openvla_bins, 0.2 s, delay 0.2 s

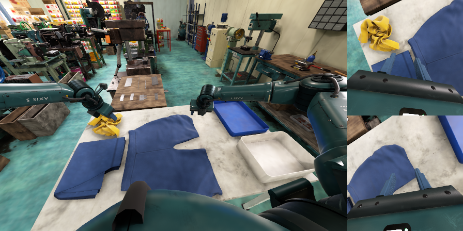R 139 -13 676, -2 38 93, 100 8 -1, 51. L -323 2 586, -2 41 91, 90 40 -16, 50. Base. Head -15 42. Camera 635, 0 -74 -67

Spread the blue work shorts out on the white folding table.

124 113 136 138 123 121 114 136 124 137 129 116 105 116 128 128 128 128 128
